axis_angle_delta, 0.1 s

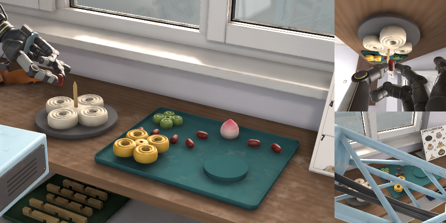R 738 215 129, 2 -81 -58, 100 2 0, 14, tips 0 -16 177, 30 114 164, 0 22 181, -30 -25 119. Camera -548 -597 716, 85 31 -42, 35 -94 2

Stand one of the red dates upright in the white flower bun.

position: -0.4 0.2 -2.6; rotation: -0.82 -0.06 0.57 5.3; gripper: 0.0; thumb: 0.0 0.3 -0.1; middle: 0.0 -0.5 -0.1; ring: 0.0 0.0 0.0
